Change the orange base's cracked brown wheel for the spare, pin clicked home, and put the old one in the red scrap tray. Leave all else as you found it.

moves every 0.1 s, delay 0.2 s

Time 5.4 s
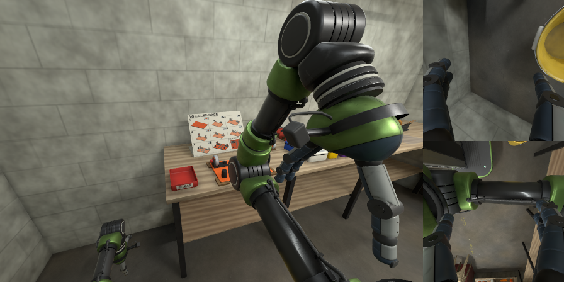C522 R542543295500600500467500594126t500425646i512574647m488574647e528564347 L393705373485588545529548417126t500575645i512426647m488426647e425644280 E482522

R501475499e500477500 L500475499e500474502
R500476498e500478500 L501476499e500474502
R500475499e499477500 L501475500e500473502
R500475499e499477500 L501474500e500473502
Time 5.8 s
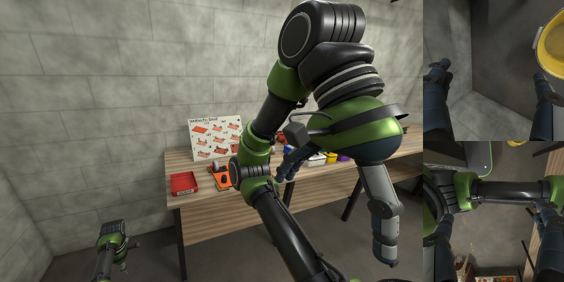C522 R542543295500600500467500594126t500425646i512574647m488574647e528564347 L393705372485588545529548417126t500575645i512426647m488426647e425644280 E482522

R500477499e500479500 L500476499e499473502
R500481498e499483501 L500480499e499473502
R500486498e499488501 L500486499e499479502
R500491499 L500491499e499487502
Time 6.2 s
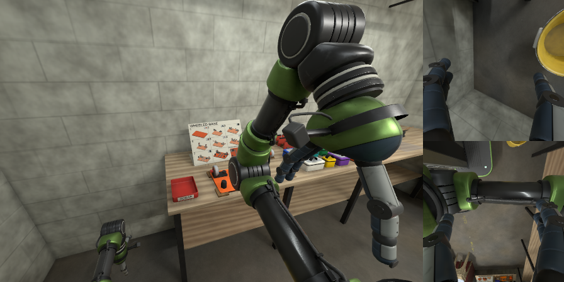C522 R542543296500600500467500594126t500425646i512574647m488574647e528564347 L393705373485588545529548417126t500575645i512426647m488426647e425644280 E482522

hold
hold
hold
R501499498
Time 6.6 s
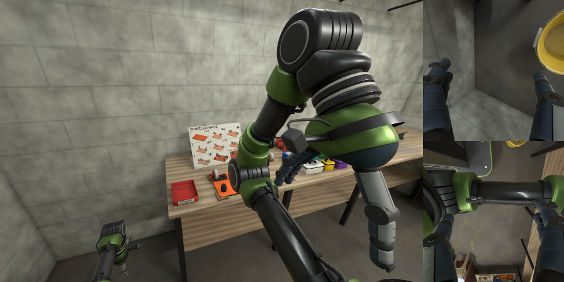C522 R542545295500600500467500594126t500425646i512574647m488574647e528566347 L393707372485588545529548417126t500575645i512426647m488426647e425644280 E482522

hold
hold
R500498499 L500497500
R500495499e499498500 L500494500e499493502
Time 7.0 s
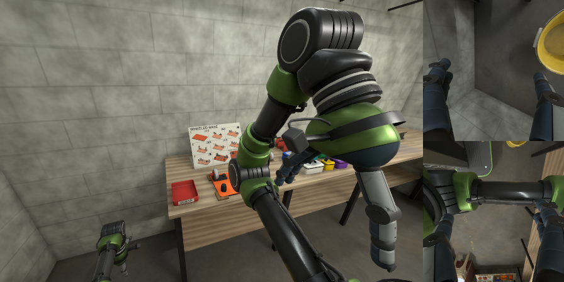C522 R542545295500600500467500594126t500425646i512574647m488574647e528566347 L393707372485588545529548417126t500575645i512426647m488426647e425644280 E482522

R500490499e499492500 L500489499e499488502
R500484499e500487500 L500484499e500482501
R500479498e500482500 L500479499e500478501
R500475498e500477500 L500474499e500475502
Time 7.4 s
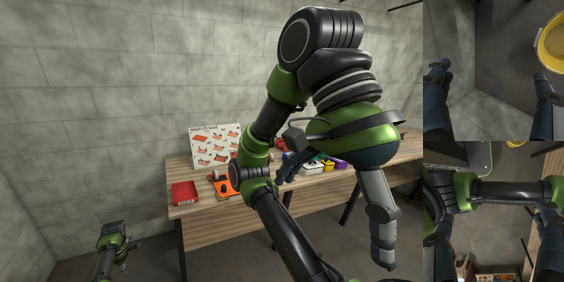C522 R542544295500600500467500594126t500425646i512574647m488574647e528566347 L393707372485588545529548417126t500575645i512426647m488426647e425645280 E482522

R501470498e500473500 L500469499e500474501
R501470499e500473500 L500469499e500473501
R500471499e500473500 L501470499e500473502
R500473499e499475500 L501473499e500473502
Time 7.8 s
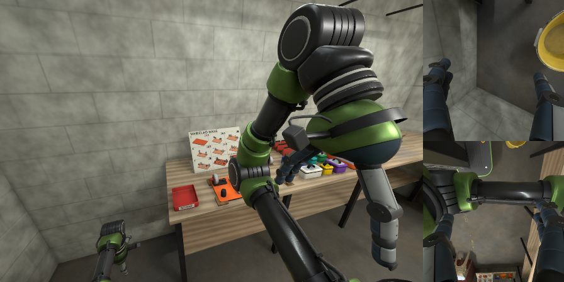C522 R542543295500600500467500594126t500425646i512574647m488574647e528566347 L393705372485588545529548417126t500575645i512426647m488426647e425645280 E482522

R500473499e499476500 L501473499e500473502
R500475499e499477500 L500475499e499473502
R500475498e499477500 L500474499e499473502
R500476498e499478500 L500475499e499473502
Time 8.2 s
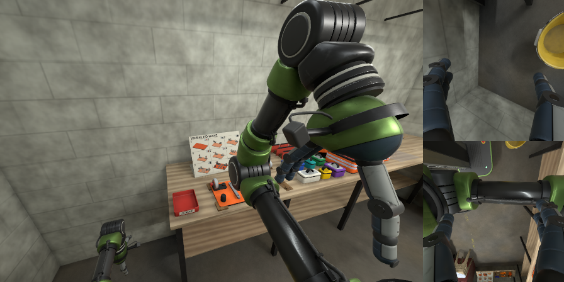C522 R542543295500600500467500594126t500425646i512574647m488574647e528565347 L393705372485588545529548417126t500575645i512426647m488426647e425645280 E482522

R501474498e500476500 L500473499e499473502
R501474499e500477500 L500474499e499473502
R501475499e500477500 L500475499e499473502
R500474499e499477500 L500474499e499473502
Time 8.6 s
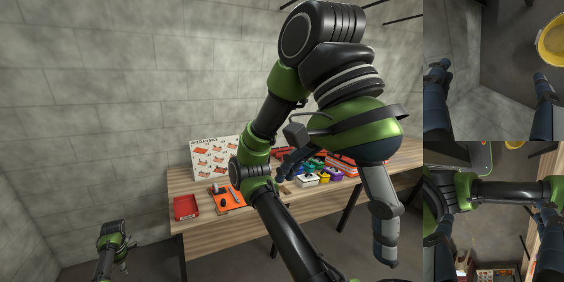C522 R542543295500600500467500594126t500425646i512574647m488574647e528565347 L393705372485588545529548417126t500575645i512426647m488426647e425645280 E482522

R500475498e499477500 L500474499e499473502
R500475498e499478500 L500474499e500473502
R500475498e499478500 L501474499e500473502
R500474499e499477500 L501474499e500473502
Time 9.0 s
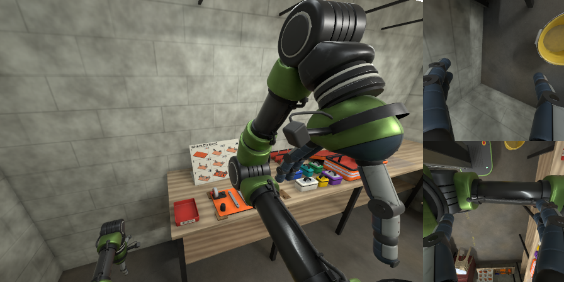C522 R542543295500600500467500594126t500425646i512574647m488574647e528565347 L393705372485588545529548417126t500575645i512426647m488426647e425645280 E482522

R500475499e499478500 L501475499e500473502
R501476499e500478500 L500475499e499473502
R501476498e500478500 L500475499e499473502
R501475498e500477500 L500474499e499473502
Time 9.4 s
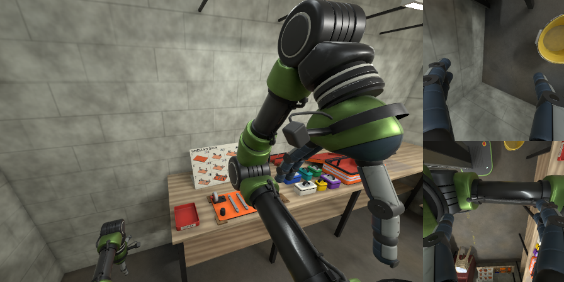C522 R542543295500600500467500594126t500425646i512574647m488574647e528565347 L393705372485588545529548417126t500575645i512426647m488426647e425645280 E482522

R500474498e499477500 L500474499e499473502
R500474498e499477500 L500474499e499473502
R500475499e499478500 L500475499e499473502
R500476499e499479500 L500475498e499473502
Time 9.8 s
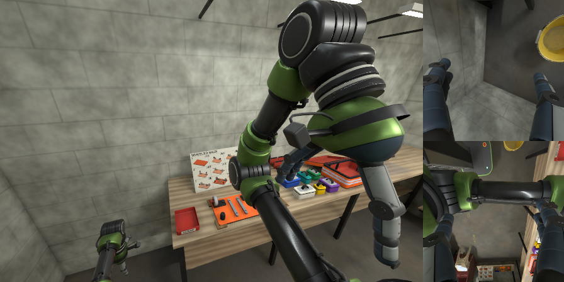C522 R542543295500600500467500594126t500425646i512574647m488574647e528565347 L393705372485588545529548417126t500575645i512426647m488426647e425645280 E482522

R500478499e499481501 L500477498e499473502
R500481498e499484501 L500481499e499473502
R501486498e499489501 L501486499e499479502
hold
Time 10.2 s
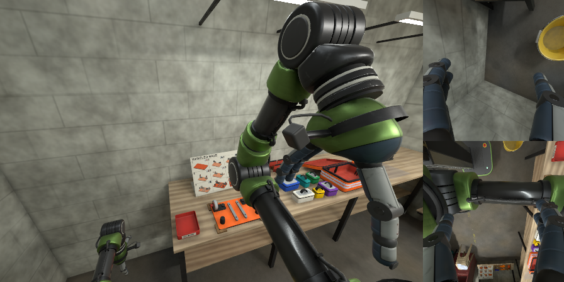C522 R542544295500600500467500594126t500425646i512574647m488574647e528565347 L393706372485588545529548417126t500575645i512426647m488426647e425645280 E482522

hold
L500498499
hold
hold
R499499499500501500500t500501500i500499500m500499500 L500496499501498500500t500498500i500502500m500502500
